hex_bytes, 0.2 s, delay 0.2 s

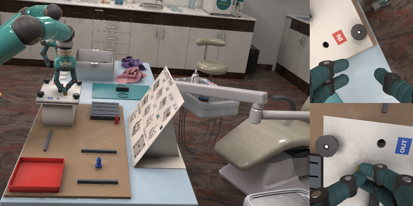R -319 563 1489, 1 100 1, -96 1 -28, 0, tips 0 -2 143, 12 5 145, -12 4 146. L -413 517 1662, -1 100 0, -92 -1 40, 33, tips 0 26 145, 12 -25 146, -12 -24 146. Base. Camera 720, 4 37 93, 99 -10 0

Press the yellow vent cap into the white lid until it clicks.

7F67C083B79D801800D3C8007A280F80085180780086380A800800800800800800BC4800800800800800800800800800800800800
